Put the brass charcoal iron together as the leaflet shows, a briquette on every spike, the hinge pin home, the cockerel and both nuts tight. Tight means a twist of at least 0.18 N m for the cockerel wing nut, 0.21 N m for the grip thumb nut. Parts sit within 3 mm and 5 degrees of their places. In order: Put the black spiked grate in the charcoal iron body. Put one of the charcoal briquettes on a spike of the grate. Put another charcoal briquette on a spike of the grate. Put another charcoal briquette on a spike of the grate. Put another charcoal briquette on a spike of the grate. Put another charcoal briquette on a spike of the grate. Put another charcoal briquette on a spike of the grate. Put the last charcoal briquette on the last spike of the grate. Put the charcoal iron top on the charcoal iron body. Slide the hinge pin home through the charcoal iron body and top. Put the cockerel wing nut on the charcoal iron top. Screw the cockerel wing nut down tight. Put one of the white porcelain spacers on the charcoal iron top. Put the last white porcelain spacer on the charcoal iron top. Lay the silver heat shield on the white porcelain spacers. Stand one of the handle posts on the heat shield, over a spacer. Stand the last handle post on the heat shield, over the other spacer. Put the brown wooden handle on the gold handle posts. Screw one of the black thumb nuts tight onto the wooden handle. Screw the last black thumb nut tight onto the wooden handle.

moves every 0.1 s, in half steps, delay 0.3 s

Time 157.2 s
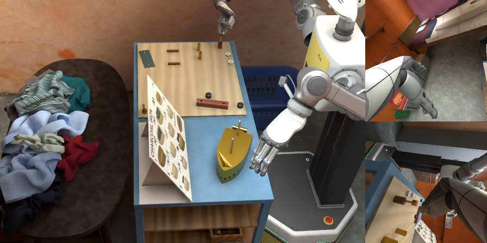C545 R558836736463550422589495454000t517544635i518558636m506547580r489544571e623767768 L566744458500600500572500570104t509510633i525388635m507387635r489387631e665734470

R505498507t498487500i499513500m500500502r500500502
R505498507t498484500i498516500m500500503r500500503
R505498505
R505498505
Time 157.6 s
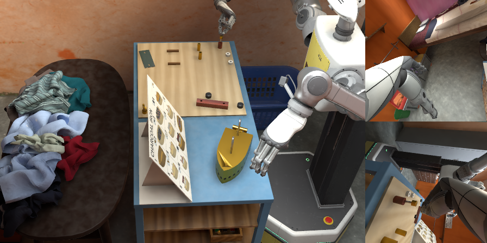C545 R558836736463550422589495454000t518545634i518557635m507547578r489544568e623767768 L566744458500600500572500570104t509510633i525388635m507387635r489387631e665734470

R505500505
R504502503
R502506500
R502510498
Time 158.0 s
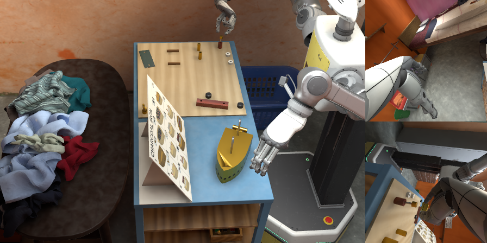C545 R558836738463550422589495454014t515529634i517572635m507547580r489544571e624766768 L566744458500600500572500570104t509510633i525388635m507387635r489387631e665734470

R502516498
R502520498
R500520500
R500516500502502500500
